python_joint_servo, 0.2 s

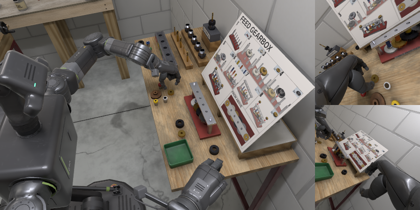R joints 87 70 -60 118 -91 42 -173, 518 -189 166, 37 34 -86, 64 59 50, 51, tips 15 14 124, 23 79 126, 6 79 125, -10 40 66, -21 39 59. L joints 90 68 -69 121 59 -86 64, 498 307 59, 2 -1 -100, -97 -24 -2, 24, tips 15 -20 124, 15 -74 125, 6 -44 74, -10 -40 66, -22 -39 60. Torso joints 188. Base. Camera 404 -448 782, 2 67 -74, 98 -14 -10
right.servo_j([1.525, 1.226, -1.051, 2.059, -1.593, 0.725, -3.018])
right.gripper.move(0.051)
right.move_thumb(0.015, 0.014, 0.124)
right.move_index(0.023, 0.079, 0.126)
right.move_middle(0.006, 0.079, 0.125)
right.move_ring(-0.010, 0.040, 0.066)
right.move_little(-0.021, 0.039, 0.059)
left.servo_j([1.566, 1.186, -1.199, 2.109, 1.037, -1.499, 1.121])
left.gripper.move(0.024)
left.move_thumb(0.015, -0.020, 0.124)
left.move_index(0.015, -0.074, 0.125)
left.move_middle(0.006, -0.044, 0.074)
left.move_ring(-0.010, -0.040, 0.066)
left.move_little(-0.022, -0.039, 0.060)
torso.move(0.188)
base.move(0.000, 0.000, 0.000)

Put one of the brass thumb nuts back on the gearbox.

right.servo_j([1.525, 1.228, -1.051, 2.061, -1.593, 0.724, -3.017])
right.move_thumb(0.015, 0.015, 0.124)
right.move_index(0.023, 0.080, 0.125)
right.move_middle(0.006, 0.078, 0.125)
left.servo_j([1.551, 1.174, -1.210, 2.103, 1.022, -1.510, 1.141])
left.move_middle(0.006, -0.044, 0.075)
left.move_ring(-0.010, -0.041, 0.066)
left.move_little(-0.021, -0.039, 0.060)
